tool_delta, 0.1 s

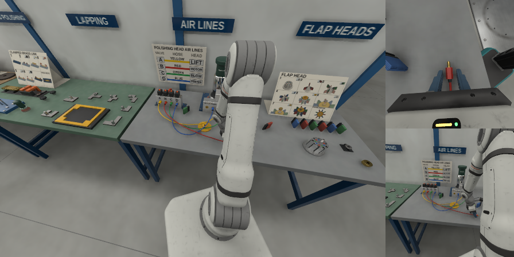R 248 647 464, 45 88 -15, -31 0 -95, 32. Base. Head -15 48. Camera 665, 0 74 67, 100 0 0

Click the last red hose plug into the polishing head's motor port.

R500500500500500500468 B500500500
